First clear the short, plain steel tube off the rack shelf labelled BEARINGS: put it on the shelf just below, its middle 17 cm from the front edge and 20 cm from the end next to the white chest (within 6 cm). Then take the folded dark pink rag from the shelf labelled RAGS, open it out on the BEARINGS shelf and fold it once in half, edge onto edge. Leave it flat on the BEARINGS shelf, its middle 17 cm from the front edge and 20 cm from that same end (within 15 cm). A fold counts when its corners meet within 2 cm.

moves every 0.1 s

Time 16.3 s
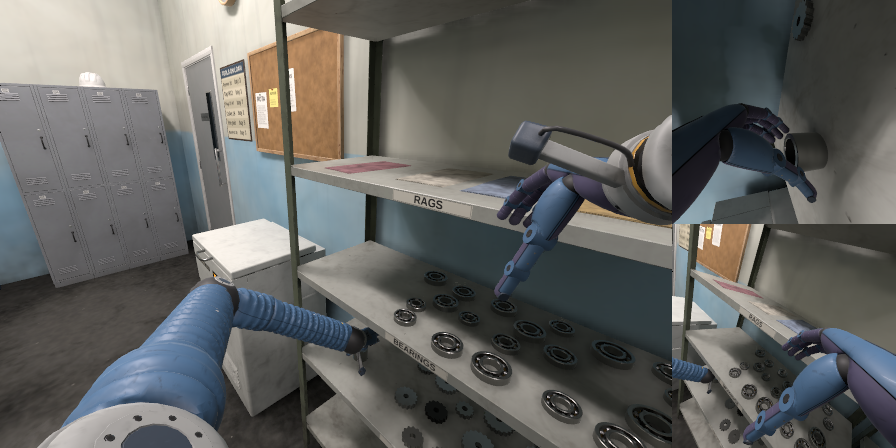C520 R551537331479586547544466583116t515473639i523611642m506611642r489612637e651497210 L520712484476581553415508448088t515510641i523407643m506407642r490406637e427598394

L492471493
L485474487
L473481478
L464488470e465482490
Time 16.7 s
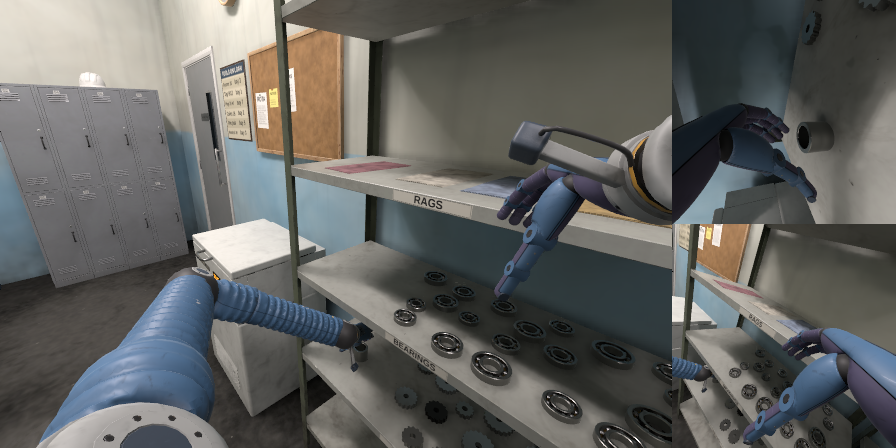C520 R551537331479586547544466583116t515473639i523611642m506611642r489612637e651497210 L512703477476581553415508449088t515510641i523407643m506407642r490406637e417591392

L459491466e465480489
L459492465
L458494464
L458494464
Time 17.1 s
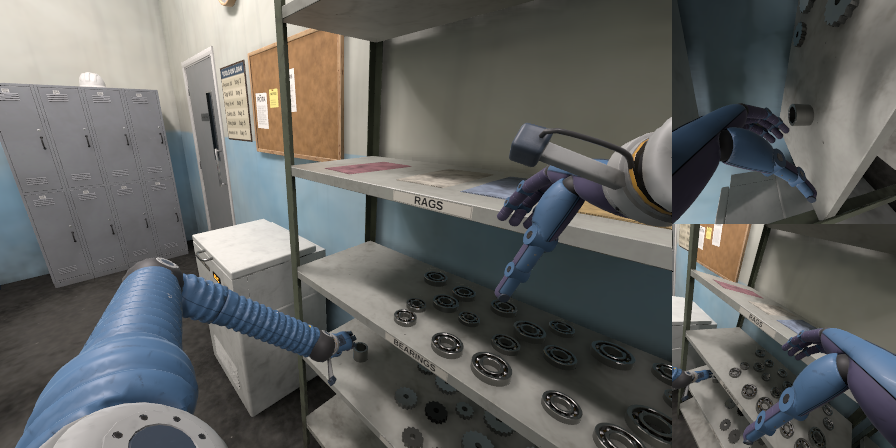C520 R552538331479586547544466583116t515473639i523611642m506611642r489612637e651498211 L495701462476581554415509449088t515510641i523407643m506407642r490406637e401582387

L458493464
L458493464
L458492465
L460490467499499500500
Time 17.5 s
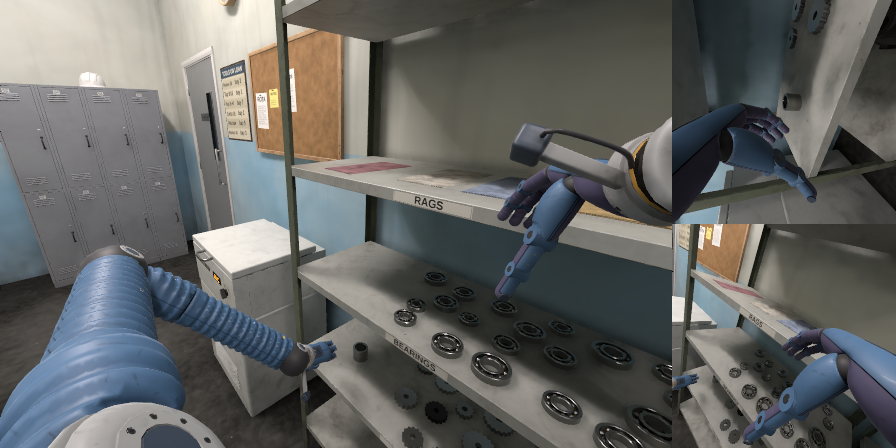C520 R552538331479586547544466583116t515473639i523611642m506611642r489612637e651498211 L477699447476581553415509448088t515510641i523407643m506407642r490406637e388571379

L467482472498499501500
L476472479498498503500
L487458488497496504500
L495449495496495505500e483479485
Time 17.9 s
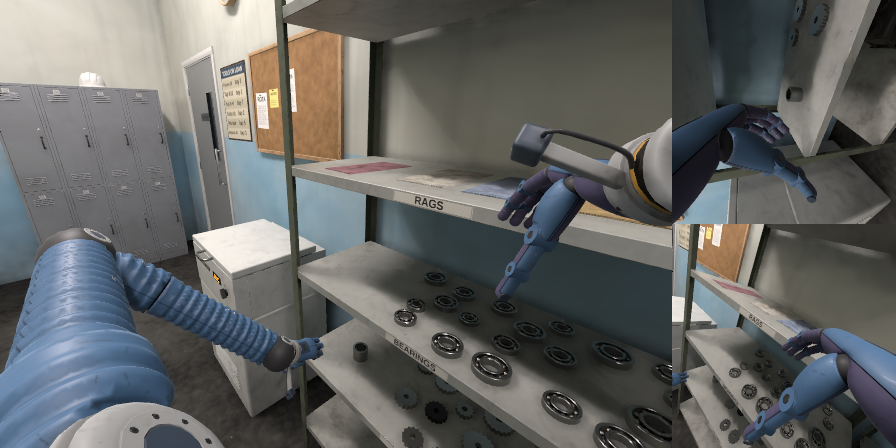C520 R552538331479586547544466583116t515473639i523611642m506611642r489612637e652498211 L468685440471582549417503445088t515510641i523407643m506407642r490406637e378560373

L499447498496495506500e485482486
L500450499497496505500e490486489
R500499498 L500462498497497504500
L500473499498498503500
